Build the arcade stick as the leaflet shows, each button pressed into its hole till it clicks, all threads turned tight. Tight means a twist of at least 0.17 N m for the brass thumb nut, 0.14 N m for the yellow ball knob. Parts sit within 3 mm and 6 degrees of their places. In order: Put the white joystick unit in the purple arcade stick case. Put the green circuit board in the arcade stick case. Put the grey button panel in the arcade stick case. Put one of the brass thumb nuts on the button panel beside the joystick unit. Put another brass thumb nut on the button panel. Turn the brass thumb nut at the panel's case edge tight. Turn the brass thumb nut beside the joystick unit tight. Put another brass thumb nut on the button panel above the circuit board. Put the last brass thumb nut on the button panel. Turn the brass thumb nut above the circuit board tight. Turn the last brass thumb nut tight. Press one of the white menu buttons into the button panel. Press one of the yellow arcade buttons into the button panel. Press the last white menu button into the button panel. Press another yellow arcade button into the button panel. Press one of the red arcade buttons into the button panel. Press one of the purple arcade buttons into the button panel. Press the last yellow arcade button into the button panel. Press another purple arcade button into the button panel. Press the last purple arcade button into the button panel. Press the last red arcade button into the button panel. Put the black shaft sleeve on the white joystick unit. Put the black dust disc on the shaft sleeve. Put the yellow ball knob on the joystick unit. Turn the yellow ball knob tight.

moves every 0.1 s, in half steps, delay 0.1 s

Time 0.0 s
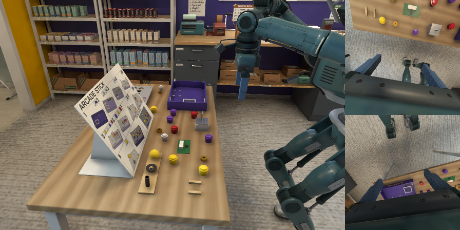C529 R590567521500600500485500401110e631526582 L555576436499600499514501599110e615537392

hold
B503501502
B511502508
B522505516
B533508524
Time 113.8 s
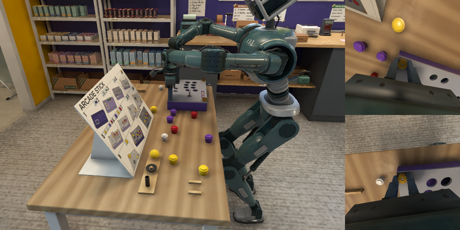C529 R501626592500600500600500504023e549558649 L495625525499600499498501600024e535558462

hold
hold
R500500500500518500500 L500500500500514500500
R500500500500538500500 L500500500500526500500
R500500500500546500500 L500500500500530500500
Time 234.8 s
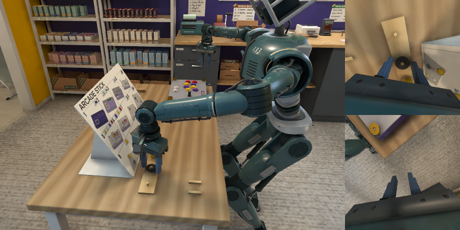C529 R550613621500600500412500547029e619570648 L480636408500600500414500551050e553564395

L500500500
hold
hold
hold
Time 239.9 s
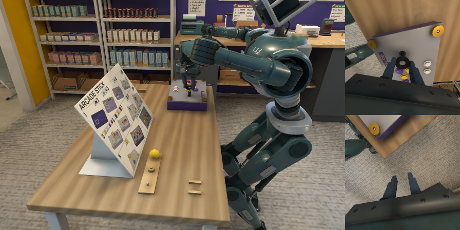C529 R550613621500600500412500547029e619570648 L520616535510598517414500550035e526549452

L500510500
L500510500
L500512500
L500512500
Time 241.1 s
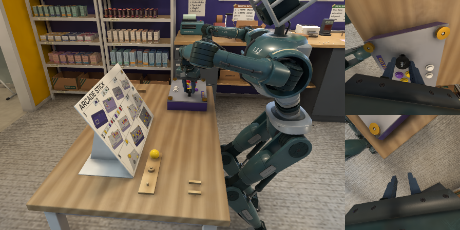C529 R550613621500600500412500547029e619570648 L520620536510598517414500550035e525551453

L501508498492500504500
L500508500489500507500
L498510499488500509500
L498512499488500509500
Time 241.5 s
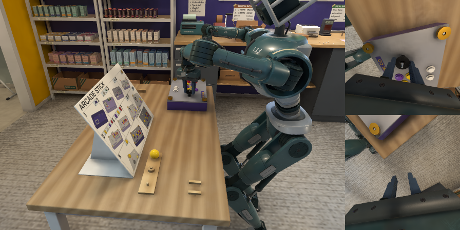C529 R550613621500600500412500547029e619570648 L520622535506599511414500551035e526549457

L500512500488500506500
L500512500488500506500
L500512500489500507500e506488525
L500510500493500505500
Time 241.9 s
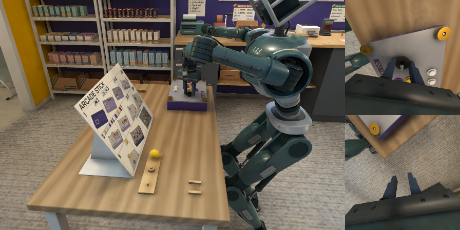C529 R550613621500600500412500547029e619571648 L520625535501600502414500550035e526548463

L500508500496500502500
hold
hold
hold
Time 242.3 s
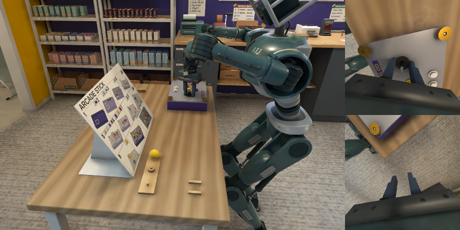C529 R550613621500600500412500547029e619571648 L520626535499600500414500550035e527547464

hold
L500502500500500500512
hold
hold
hold
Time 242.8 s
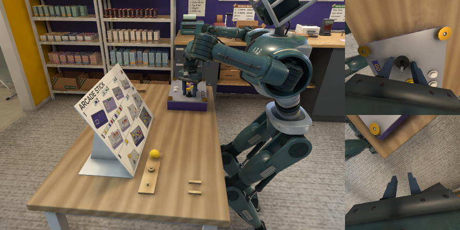C529 R550613621500600500412500547029e619571648 L520626535499600500414500550047e527547464

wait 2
L500482500
L500462497
L494444485500494500500
L488440467500488500503
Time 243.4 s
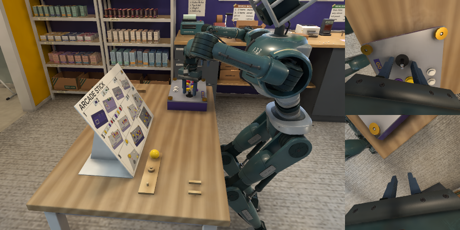C529 R550613621500600500412500547029e619571648 L520621535499600500413500550047e528544462

L477458439500488500500
L471482414500488500500
L467496403500486500500e510492413
L466500402498484499500e514496414
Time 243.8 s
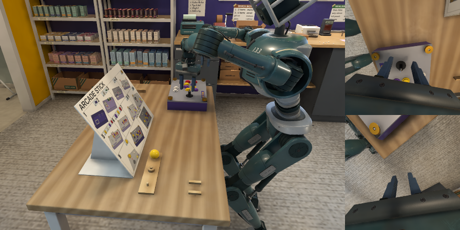C529 R550613621500600500412500547029e619570648 L515613520499600500409499541050e529541445

L466502402498484499500e517502417
L466502402500484500500e523506416
L467500403500484500500e525508423
L467500403498484499500e528508428
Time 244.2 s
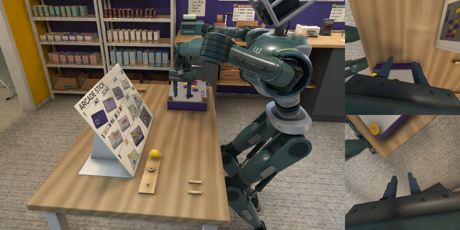C529 R550613621500600500412500547029e619570648 L508613499499600500405499530050e534542427

L466500402498484499500e530510432
L466500402500484500500e532512436
L466500402499484502500
L466502402499484502500
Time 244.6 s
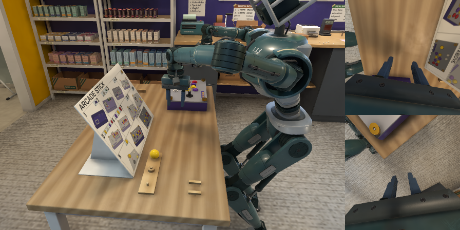C529 R550613621500600500412500547029e619571648 L500613477500600500402500518050e541544413

L467502403498484499500
L467502403498484499500
L466502402499486502500e527512465
L466504402499488502500e526508470
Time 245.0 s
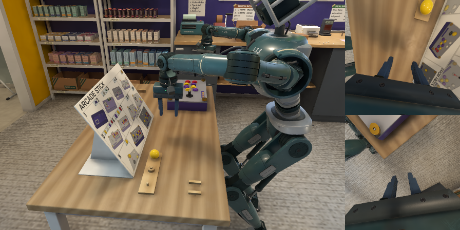C529 R550613621500600500412500547029e619571648 L493613456500600500400500507050e548548404

L466508404500486500500
L466514404500484500500
L468524408498482499500
L472534419497482500500
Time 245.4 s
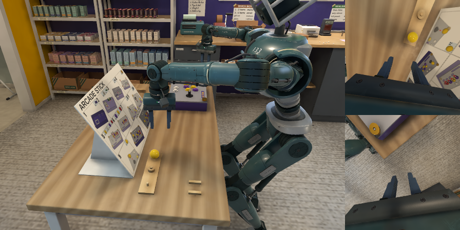C529 R550613621500600500412500547029e619570648 L486615435500600500400500496050e551552399

L482536445499482502500
L491534473499486502500
L496522489500492500500
L498512496500496500500
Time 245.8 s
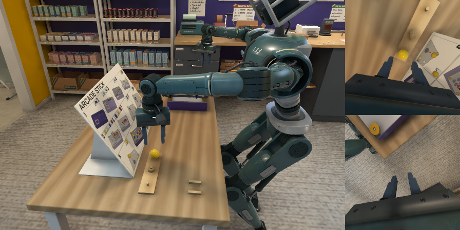C529 R550613621500600500412500547029e619570648 L482623425500600499401500484050e551555398

hold
hold
hold
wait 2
L502514501
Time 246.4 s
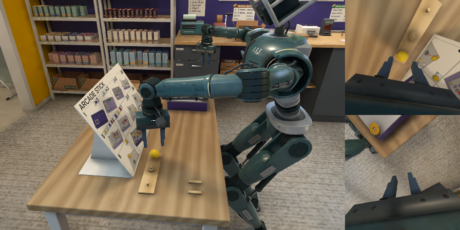C529 R550613621500600500412500547029e619570648 L482624425500600500401500483050e551555398

L502530501
L500540500
L500538500
L500536500
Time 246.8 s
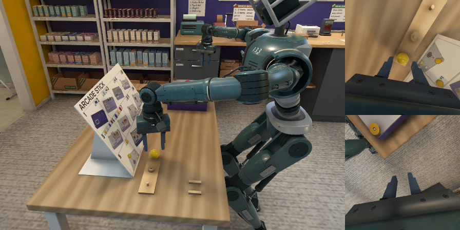C529 R550613621500600500412500547029e619570648 L482630425500600500401500483050e550558398

L500532500
L500520500e498514499
Le498510499
hold
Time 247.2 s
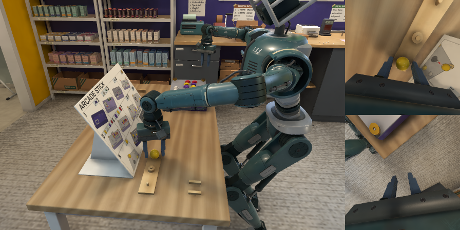C529 R550613621500600500412500547029e619570648 L482635425500600500401500483050e550560398

L501498498500498500460
L501500498500500500460
L500500500500500500460
L500500500500500500463
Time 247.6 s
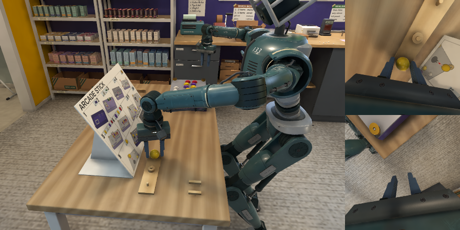C529 R550613621500600500412500547029e619570648 L482635425500600500401500483034e550561398

hold
L500500500
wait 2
L500482500500496500500
L500460503500490500500
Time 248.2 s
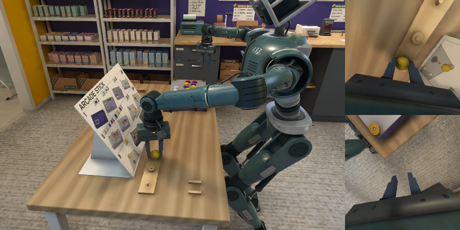C529 R550613621500600500412500547029e619570648 L482635425500600500402500483033e550560398

L503434512500472500500
L507420526500454500500
L516420548500446500500
L524432570500444500500
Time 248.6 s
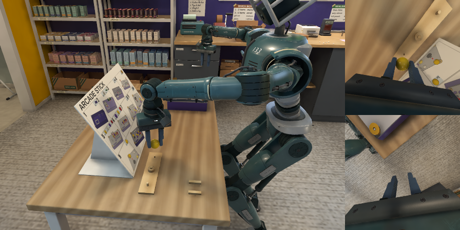C529 R550613621500600500412500547029e619570648 L483620429499600500409499459033e552555398

L528450583498446499500e491466518
L532466592500450497500e486466524
L536480597501456498500
L534488598500460500500
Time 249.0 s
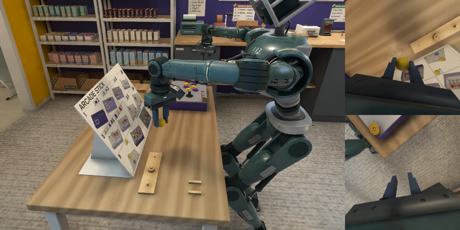C529 R550613621500600500412500547029e619570648 L490611447500600499431499428033e549548402

L533494600500460500500
L535498601503460500500
L536500600503458500500e472474549
L534500598500458500500
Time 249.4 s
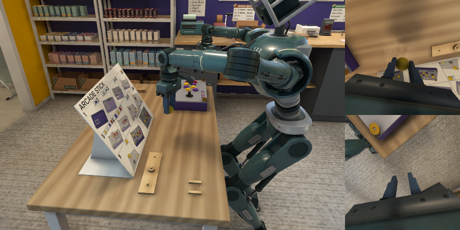C529 R550613621500600500412500547029e619570648 L497610469499600499455499411033e543543412

L533500600500458500500
L535500601501458498500
L534498598501458498500
L534498598500458500500e478474577
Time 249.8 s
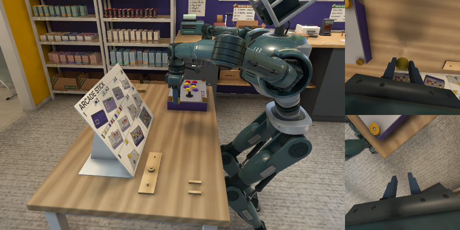C529 R550613621500600500412500547029e619570648 L505610490500600499485499401033e536538426

L534500598500458500500e483474583
L536500600502458501500
L533498600502458501500
L534498598500460500500
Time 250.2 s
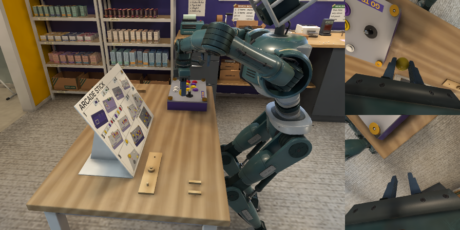C529 R550613621500600500412500547029e619571648 L513610512499600499516499401033e533534445

L534500596500464500500
L531502590500468500500
L522504566502472501500
L513506538503476500500
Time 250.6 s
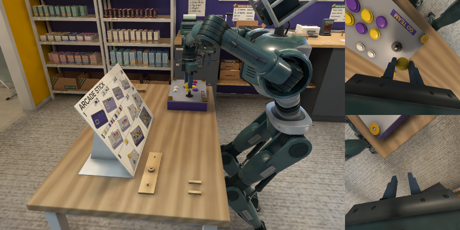C529 R550613621500600500412500547029e619571648 L520610532499600499541499409033e533532463

L505504517501484498500
L502504507
hold
L500500500
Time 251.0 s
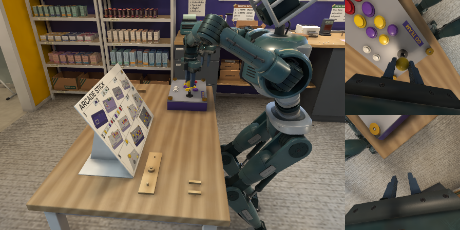C529 R550613621500600500412500547029e619571648 L521611535500600499550499413033e533533465

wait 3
L500502500
L500506500
L501508498
L501510498500500503500
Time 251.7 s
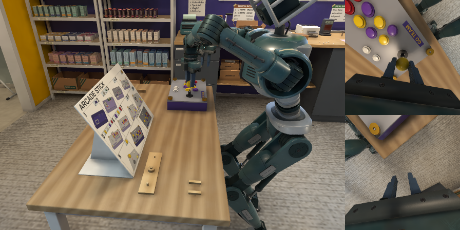C529 R550613621500600500412500547029e619571648 L521612535500600499550499413033e533533465

L500510500
L500508500
L500508500
L500510500
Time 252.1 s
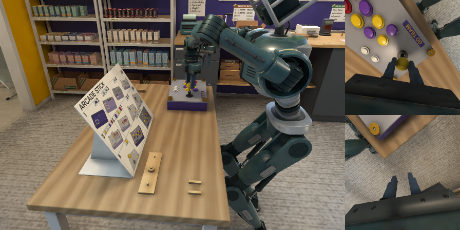C529 R550613621500600500412500547029e619571648 L521614535499600499550500413033e533533465

L500510500
L500510500
L500508500
hold
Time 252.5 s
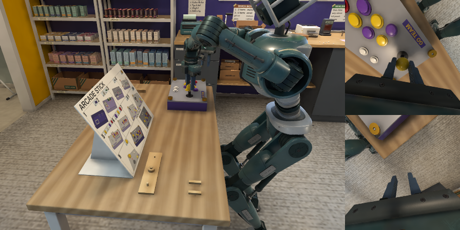C529 R550613621500600500412500547029e619571648 L521616535499600499550500413033e532534466

hold
L500504500500544500500
L501504498500588500500
L500504497500608500500
